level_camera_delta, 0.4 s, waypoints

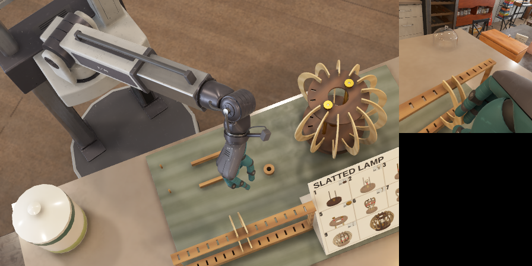R -75 1488 481, 37 90 -23, -68 9 -73, 10, tips 15 35 122, 24 60 122, 7 60 123, -8 31 78, -18 32 70. Base. Camera 2714, -13 91 38, 99 14 0

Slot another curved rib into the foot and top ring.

R451524417487554503501t500500500i500500500m500500500r500500500l500501500 B500500500
